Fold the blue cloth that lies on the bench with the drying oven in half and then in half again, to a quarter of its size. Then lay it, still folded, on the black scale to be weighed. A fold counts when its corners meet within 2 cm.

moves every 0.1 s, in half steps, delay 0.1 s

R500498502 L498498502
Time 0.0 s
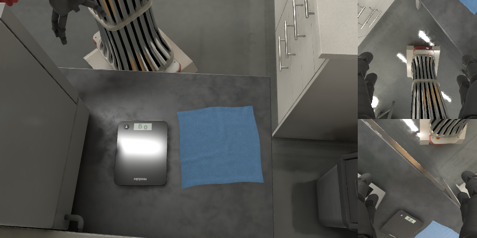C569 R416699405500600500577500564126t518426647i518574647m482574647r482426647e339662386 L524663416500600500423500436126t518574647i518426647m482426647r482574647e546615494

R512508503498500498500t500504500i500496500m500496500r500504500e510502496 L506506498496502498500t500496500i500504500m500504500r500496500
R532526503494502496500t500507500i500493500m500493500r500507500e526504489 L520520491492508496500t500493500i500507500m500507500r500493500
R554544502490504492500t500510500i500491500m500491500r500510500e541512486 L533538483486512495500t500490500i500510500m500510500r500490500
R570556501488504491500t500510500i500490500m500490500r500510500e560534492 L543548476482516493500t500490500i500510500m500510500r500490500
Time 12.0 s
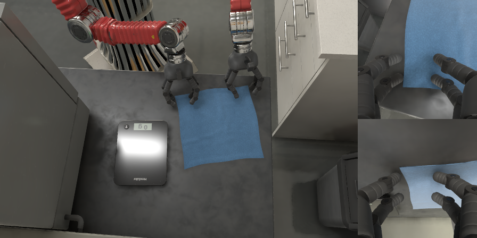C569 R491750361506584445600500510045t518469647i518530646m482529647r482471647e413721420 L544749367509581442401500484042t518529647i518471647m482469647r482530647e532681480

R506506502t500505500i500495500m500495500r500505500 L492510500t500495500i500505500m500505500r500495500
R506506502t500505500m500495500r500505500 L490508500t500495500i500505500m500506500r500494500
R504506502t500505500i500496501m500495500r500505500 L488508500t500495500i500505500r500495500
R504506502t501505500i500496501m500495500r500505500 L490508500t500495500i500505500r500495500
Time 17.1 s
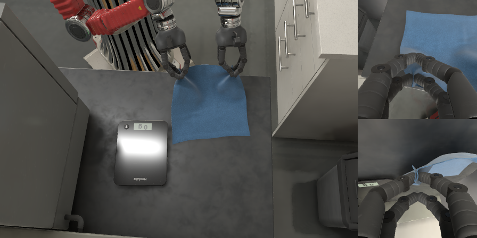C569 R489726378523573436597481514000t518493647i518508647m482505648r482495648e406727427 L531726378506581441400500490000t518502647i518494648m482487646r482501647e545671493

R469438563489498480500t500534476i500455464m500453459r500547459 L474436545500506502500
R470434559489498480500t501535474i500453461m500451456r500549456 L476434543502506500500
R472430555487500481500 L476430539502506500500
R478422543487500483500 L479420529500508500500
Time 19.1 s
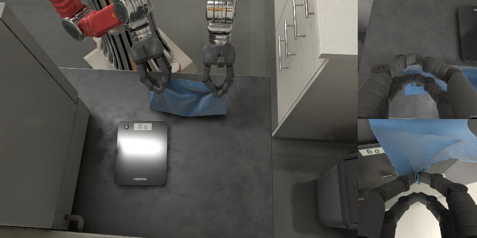C569 R476714356527567430596474512000t518493647i518508647m482505648r482495648e405727427 L518715352497581442400499504000t518502647i518494648m482487646r482501647e526664468

hold
hold
hold
hold
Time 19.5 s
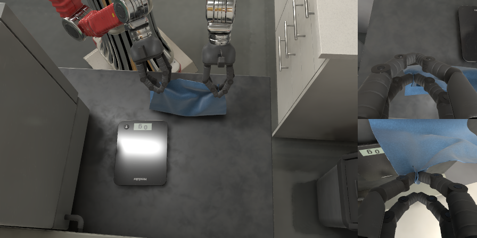C569 R476714356527567430596473512000t518493647i518508647m482505648r482495648e405727427 L518715352497581442400499504000t518502647i518494648m482487646r482501647e526665468

R498498504
hold
R500498502
hold
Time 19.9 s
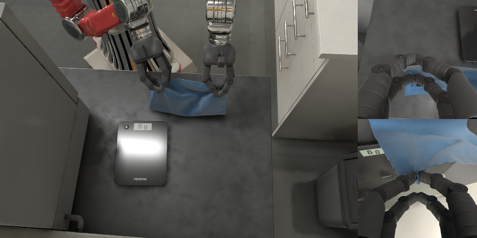C569 R476714357527566430596473512000t518493647i518508647m482505648r482495648e405727428 L518715352497581442400499504000t518502647i518494648m482487646r482501647e526665468

hold
hold
hold
hold
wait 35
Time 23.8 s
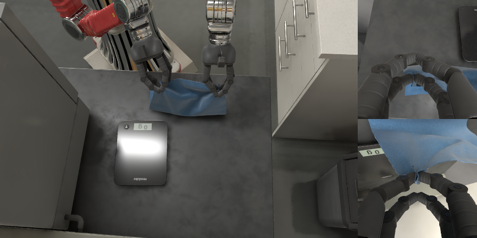C569 R476714357527567430596473512000t518493647i518508647m482505648r482495648e405727428 L518715352497581442400499504000t518502647i518494648m482487646r482501647e526665468

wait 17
R490516494502504502500 L492516496
R482538489504506506500 L484538493498500498500
R484562489508508510500 L482562495
R490574494513510513500 L488574500
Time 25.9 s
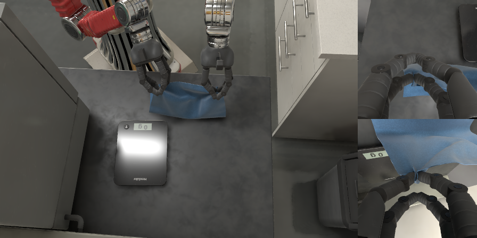C569 R473720355523569431597476508000t518493647i518508647m482505648r482495648e403728428 L516721351498581441400500504000t518502647i518494648m482487646r482501647e523668467

R498582510515512519500 L495584514
R505580522517512523500 L501580524
R507564534515512519500t500521489i500472484m500469481r500531481 L503564534
R506546540511508516500 L502546540
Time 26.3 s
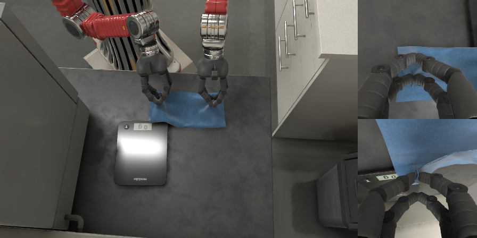C569 R473736357509577437599488499000t518493647i518508647m482505648r482495648e405728430 L515736353498581441400500504000t518502647i518494648m482487646r482501647e522675469

R501528536506504510500t500519490i500474486m500471483r500529483 L501528534
R501514524504504506500 L501514526
R501506514 L499506514
R500500506500500502500
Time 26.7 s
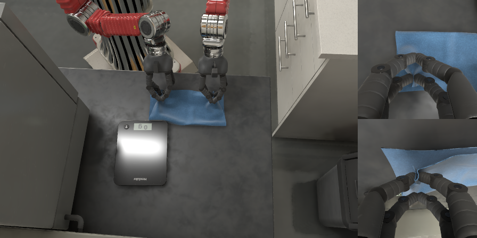C569 R474744363500581442600496494000t518493647i518508647m482505648r482495648e408729434 L516744360498581441400500504000t518502647i518494648m482487646r482501647e527679475

hold
R498496500500500500500
hold
hold
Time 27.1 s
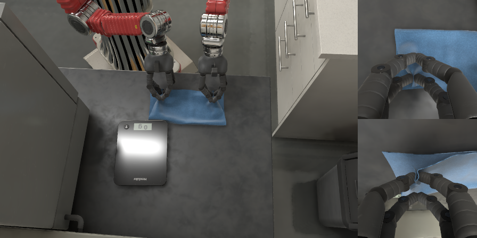C569 R474744364499581442600497494000t518493647i518508647m482505648r482495648e408729434 L516744360498581441400500504000t518502647i518494648m482487646r482501647e528680475

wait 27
R496498500t500518491i500476487m500473484r500527484 L502496502t500467475i500549458m500545467r500456461
R494498500t500505496i500490494m500489492r500511492 L504496502t500484487i500531477m500530482r500474479
R492498502t500485499i500512499m500513498r500487498 L506496500t500513498i500496495m500499497r500509497
R492496502t500475500i500524500m500527499r500473499 L506496500t500528500i500474498m500481500r500530499
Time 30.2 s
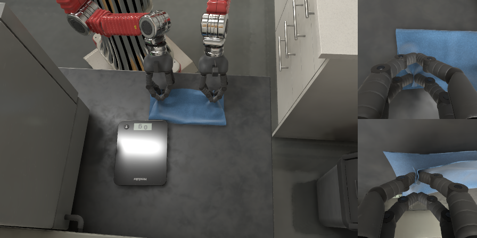C569 R473744364499581442600497494002t518491646i518509645m482507646r482494646e407729434 L517744360498581441400500504000t518506645i518495646m482489645r482504646e528680475

R492496502t500474500i500526501m500526500r500473500 L506496500t500527502i500472501m500476502r500532501
R492496502t500486500i500517501 L506498502t500518501
R492498502t500496500i500506500 L506498502m500492500r500510500
R492496500m500503500 L506498502t500502500m500499500r500502500
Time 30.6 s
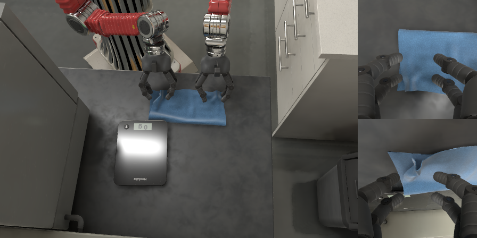C569 R471744364499581442600497494050t518466646i518533647m482532646r482468646e406729435 L518744360498581441400500504048t518532646i518468647m482466647r482534647e528679475

R494496500 L506496502r500499500
R492494502 L506494502
R492482502 L504480500
R494464502 L504464502
